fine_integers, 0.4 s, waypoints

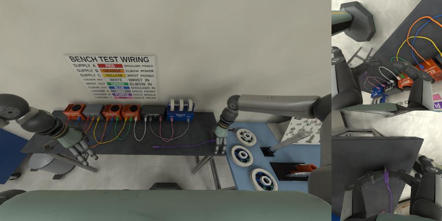R 426 -313 8, -28 14 -95, -96 -11 27, 5, tips 0 -13 129, 23 78 145, 0 9 130, -23 78 145. L 347 389 163, 5 -17 -98, 82 56 -6, 19, tips 0 19 129, 23 -101 131, 0 -17 130, -23 -102 129. Base. Head 0 51. Camera 130 1 704, 63 0 -78, 0 -100 0
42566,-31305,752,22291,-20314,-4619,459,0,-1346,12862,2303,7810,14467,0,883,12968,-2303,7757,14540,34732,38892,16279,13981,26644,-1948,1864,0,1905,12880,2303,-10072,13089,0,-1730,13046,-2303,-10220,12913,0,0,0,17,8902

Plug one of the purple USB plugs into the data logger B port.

42563,-31296,759,22294,-20312,-4621,450,0,-1448,12862,2303,7855,14448,0,899,12988,-2303,7838,14487,34738,38895,16277,13979,26643,-1956,1903,0,1957,12934,2303,-10328,12839,0,-1709,13060,-2303,-10227,12905,-3,-11,0,29,8878
